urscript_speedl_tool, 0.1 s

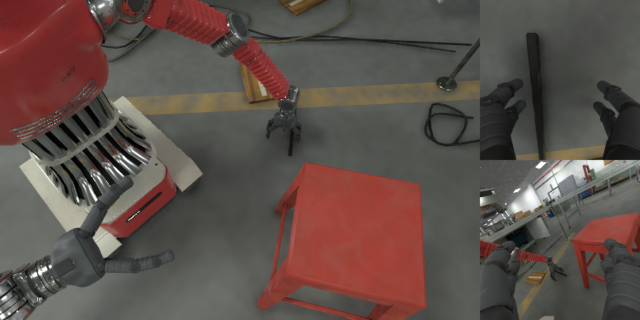R -182 510 168, 83 7 56, 49 41 -77, 126, tips 18 -74 147, 18 74 147, -18 74 147, -18 -74 147. L 149 1103 738, 0 100 0, -99 0 17, 109, tips 18 63 147, 18 -63 147, -18 -62 147, -18 63 147. Camera 1131, -3 87 49, 100 3 0

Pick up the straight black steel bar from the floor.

speedl(in_tool([0.000, 0.000, 0.000, 0.00, 0.00, 0.00]), a=5) # right
rq_move(0) # right
set_thumb([0.000, 0.000, 0.000]) # right
set_index([0.000, 0.000, 0.000]) # right
set_middle([0.000, 0.000, 0.000]) # right
set_ring([0.000, 0.000, 0.000]) # right
speedl(in_tool([0.000, 0.000, 0.000, 0.00, 0.00, 0.00]), a=5) # left
rq_move(36) # left
set_thumb([0.000, -0.020, 0.000]) # left
set_index([0.000, 0.000, 0.000]) # left
set_middle([0.000, 0.014, 0.001]) # left
set_ring([0.000, 0.000, 0.000]) # left
